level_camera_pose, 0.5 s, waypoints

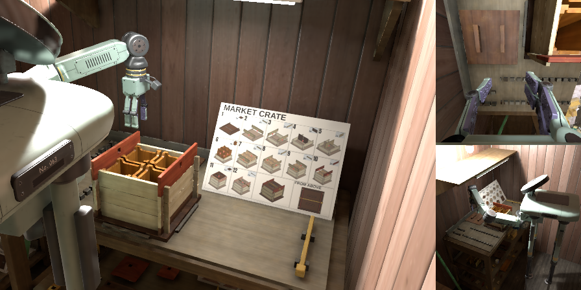R -242 448 1175, 1 100 1, -34 1 -94, 65. Base. Camera 663, 2 41 91, 100 -6 0
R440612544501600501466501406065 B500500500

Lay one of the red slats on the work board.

R421606536500600500466500406050
